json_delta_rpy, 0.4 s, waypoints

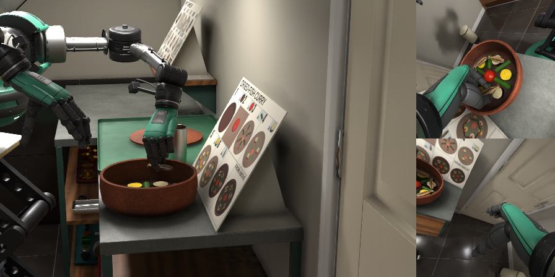R 340 -400 247, 1 0 -100, 100 0 1, 96, tips 15 -12 123, 21 106 124, 4 106 125, -13 107 122, -28 104 102. L 473 -23 82, 9 13 -99, 27 95 15, 8, tips 14 -28 125, 16 -58 126, 6 -45 63, -10 -43 56, -22 -42 51. Base. Camera 736 -1566 582, -9 96 -27, 100 9 0

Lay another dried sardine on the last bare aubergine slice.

{"right": {"position": {"x": 0.3, "y": 0.3, "z": 0.1}, "thumb": {"thumb_x": 0.0, "thumb_y": 0.1, "thumb_z": 0.0}, "index": {"index_x": 0.0, "index_y": -0.1, "index_z": 0.0}, "ring": {"ring_x": 0.0, "ring_y": -0.1, "ring_z": 0.0}}, "left": {"position": {"x": 2.9, "y": 4.6, "z": -34.9}, "grip": 0.00, "thumb": {"thumb_x": 1.0, "thumb_y": -5.5, "thumb_z": -1.5}, "index": {"index_x": 0.5, "index_y": 4.5, "index_z": -1.5}, "middle": {"middle_x": -0.1, "middle_y": 0.0, "middle_z": -0.1}, "ring": {"ring_x": -0.1, "ring_y": -0.3, "ring_z": -0.1}, "little": {"little_x": 0.4, "little_y": 0.0, "little_z": -0.1}}}
